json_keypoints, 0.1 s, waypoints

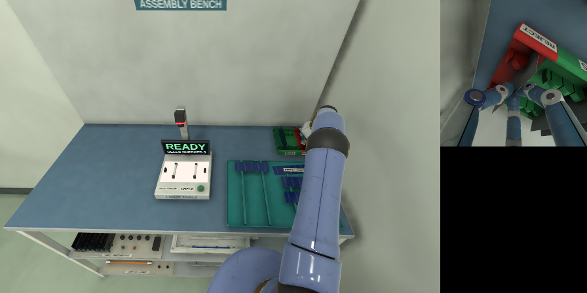R 740 -270 56, 43 -7 -90, 7 100 -4, 0, tips 0 -8 147, 7 4 146, -7 4 146. Base. Head 0 46. Camera 21 151 738, 70 0 -72, 0 -100 0
{"arm": {"points": [688.0, -261.5, 164.0, 739.0, -279.7, 56.5, 740.4, -259.8, 55.6], "thumb": [0.0, -7.8, 146.9], "index": [6.8, 4.0, 146.3], "middle": [-7.0, 4.2, 145.7]}, "base": [0.0, 0.0, 0.000], "head": [0.000, 0.798]}

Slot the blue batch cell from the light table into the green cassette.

{"arm": {"points": [687.0, -261.6, 163.9, 738.6, -280.1, 56.6, 740.0, -259.3, 55.8], "thumb": [0.0, -9.1, 147.0], "index": [7.8, 4.6, 146.2], "middle": [-8.2, 4.8, 145.8]}, "base": [0.1, -0.1, 0.000], "head": [-0.014, 0.788]}
